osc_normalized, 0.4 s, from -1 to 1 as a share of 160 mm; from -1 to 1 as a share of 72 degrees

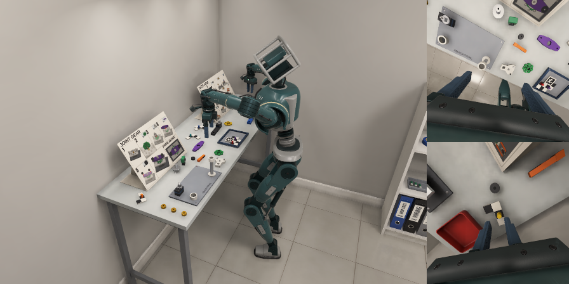R 260 -757 82, 0 0 -100, 81 -59 0, 29. L 377 277 265, 0 0 -100, 0 -100 0, 110. Base. Camera 27 1709 1096, 19 -83 -52, -98 -21 -3

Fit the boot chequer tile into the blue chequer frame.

[0.001, -0.008, -0.078, 0.003, 0.002, 0.000, 0.48, 0.000, 0.000, 0.000, 0.000, 0.000, 0.000, -1.00, 0.000, 0.000, 0.000]
